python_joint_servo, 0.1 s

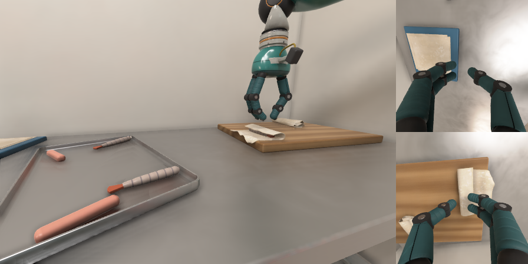R joints 132 87 -102 105 107 -82 -42, 500 -312 923, 0 -1 -100, 11 99 -1, 20, tips 0 -19 145, 12 19 146, -12 18 146. L joints 112 93 -75 114 96 -81 47, 507 311 935, 21 0 -98, -98 1 -21, 21, tips 0 20 145, 12 -19 147, -12 -18 147. Torso joints 381. Base. Head -18 12. Camera 184 -29 959, 93 -30 -21, -31 -95 0
right.servo_j([2.298, 1.511, -1.777, 1.827, 1.872, -1.426, -0.737])
right.gripper.move(0.020)
right.move_thumb(0.000, -0.019, 0.145)
right.move_index(0.012, 0.019, 0.146)
right.move_middle(-0.012, 0.018, 0.146)
left.servo_j([1.957, 1.619, -1.316, 1.992, 1.670, -1.414, 0.826])
left.gripper.move(0.021)
left.move_thumb(0.000, 0.020, 0.145)
left.move_index(0.012, -0.019, 0.147)
left.move_middle(-0.012, -0.018, 0.147)
torso.move(0.381)
base.move(0.000, 0.000, 0.000)
head.move(-0.313, 0.209)

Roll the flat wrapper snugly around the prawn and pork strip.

right.servo_j([2.340, 1.412, -1.817, 1.829, 1.839, -1.468, -0.641])
right.gripper.move(0.021)
left.servo_j([1.954, 1.618, -1.318, 1.992, 1.669, -1.411, 0.826])
left.move_thumb(0.000, 0.019, 0.146)
torso.move(0.382)
